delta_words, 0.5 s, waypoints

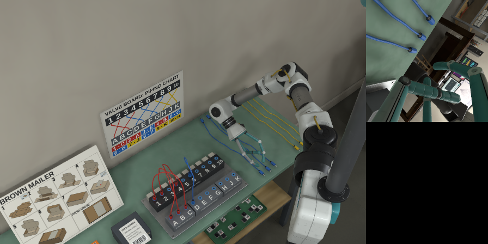R 306 1494 1106, 57 50 -65, 36 -87 -35, 50, tips 0 54 154, 18 10 200, -17 10 200. Base. Camera 1565, -1 74 67, 100 2 0

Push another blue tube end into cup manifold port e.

R right 14 down 39 away 2 tipaway 1 cw 1 tipright 1t500500500i500500500m500500500 B500500500
